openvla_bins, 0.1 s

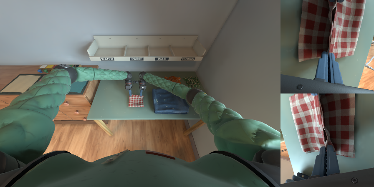R 7 18 1007, -10 93 36, -10 -37 93, 2. L -104 17 1007, 10 93 36, -9 37 -92, 2. Base. Head 0 52. Camera 1620, 0 -61 -79

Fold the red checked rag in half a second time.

128 127 132 124 128 128 4 128 127 132 124 128 128 6 128 128 128 128 128
